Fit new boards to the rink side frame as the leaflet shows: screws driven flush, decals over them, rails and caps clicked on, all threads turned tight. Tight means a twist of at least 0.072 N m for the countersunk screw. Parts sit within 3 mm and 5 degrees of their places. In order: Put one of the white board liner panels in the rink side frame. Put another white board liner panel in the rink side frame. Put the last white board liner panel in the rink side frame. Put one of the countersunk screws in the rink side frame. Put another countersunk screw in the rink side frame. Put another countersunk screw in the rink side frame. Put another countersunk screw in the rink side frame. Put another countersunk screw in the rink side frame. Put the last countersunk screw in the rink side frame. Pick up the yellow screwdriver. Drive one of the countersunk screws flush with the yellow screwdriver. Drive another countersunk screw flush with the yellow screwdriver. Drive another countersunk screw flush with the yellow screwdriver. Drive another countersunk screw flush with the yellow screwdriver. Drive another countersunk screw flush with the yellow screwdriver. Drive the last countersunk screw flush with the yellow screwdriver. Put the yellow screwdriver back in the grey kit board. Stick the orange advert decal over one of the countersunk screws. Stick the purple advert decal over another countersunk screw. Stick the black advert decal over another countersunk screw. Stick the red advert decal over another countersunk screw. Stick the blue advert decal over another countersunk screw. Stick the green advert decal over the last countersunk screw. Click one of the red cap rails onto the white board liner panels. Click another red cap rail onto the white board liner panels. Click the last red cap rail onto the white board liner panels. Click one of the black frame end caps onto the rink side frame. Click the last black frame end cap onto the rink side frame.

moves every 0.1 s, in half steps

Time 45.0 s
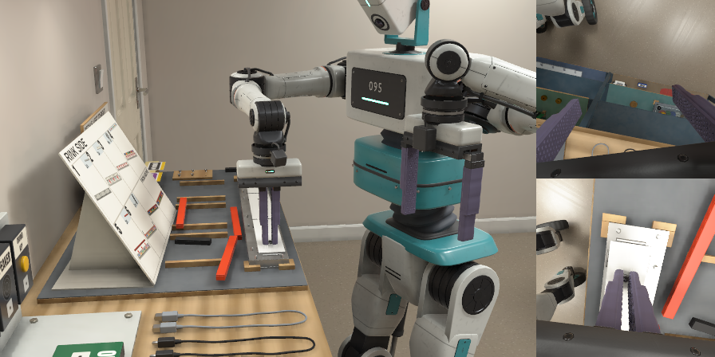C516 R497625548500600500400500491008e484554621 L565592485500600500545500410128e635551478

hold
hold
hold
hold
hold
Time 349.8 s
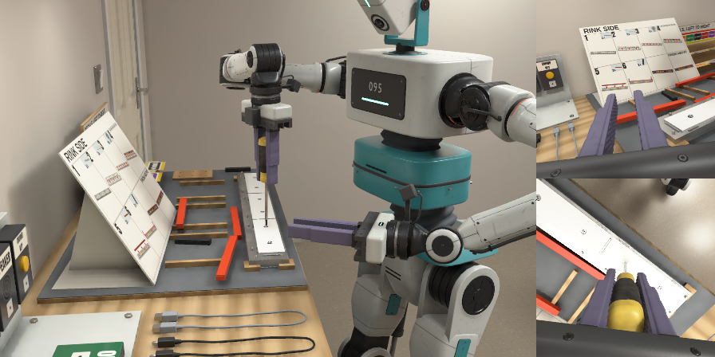C516 R495599573501600499564499423029e476546644 L507602511406500534534500594024e636567479

R499504502502444501500
R500510500500486500500
R501510498500538500500e499496504
R503506500500578500500
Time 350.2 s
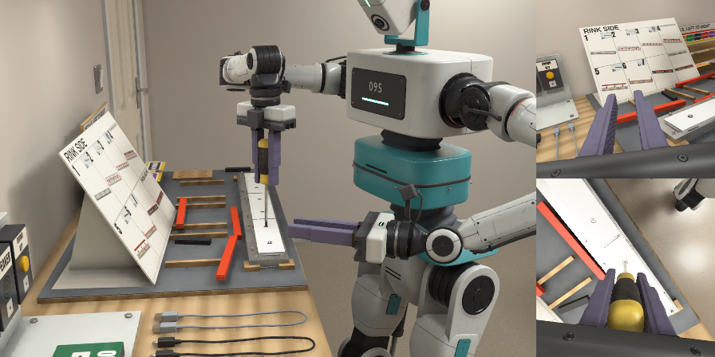C516 R495600573500600500573500432029e476547644 L507602511406500534534500594024e636567479

R504506498500596500500
R502506497501600498500
R500506497501600498500
R500506497500600500500
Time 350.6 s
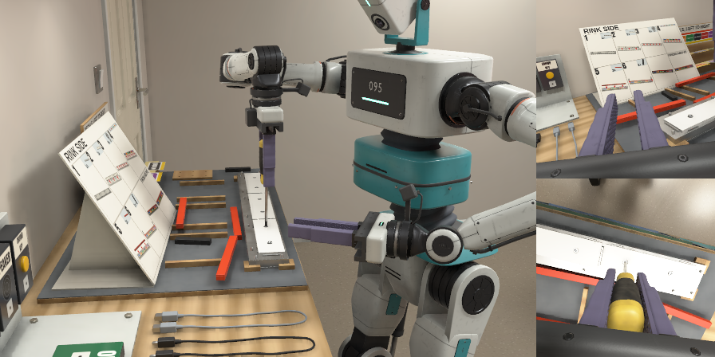C516 R496600572500600500510500400029e476545644 L507602511406500534534500594024e636567479

R500506497500600500500
R500506497500600500500
R497506498500600500500
R497506498500600500500e502488501
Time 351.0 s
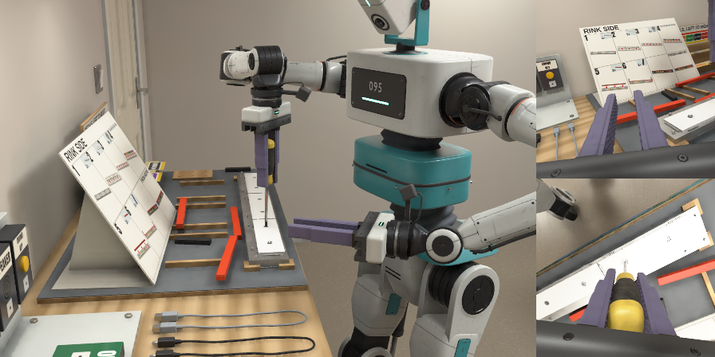C516 R496600571499600500440500420029e476543643 L507602511406500534534500594024e636567479

R497506498500602500500
R496506499500602500500
R496506499500600500500
R494506501498600499500
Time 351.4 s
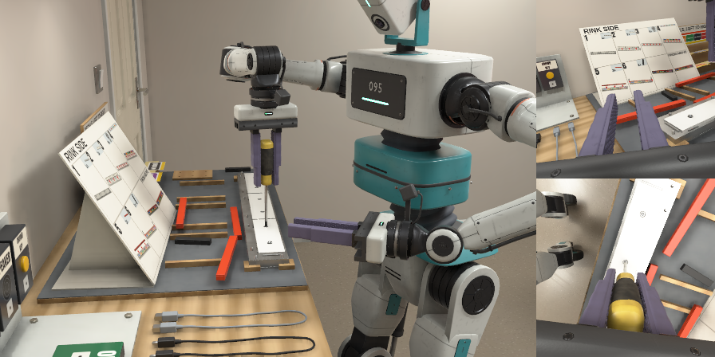C516 R495600571500600500404500473029e477541643 L507602511406500534534500594024e636567479

R494506501500600500500
R496506502500600500500
R496506502500600500500
R496506502500600500500e502486504
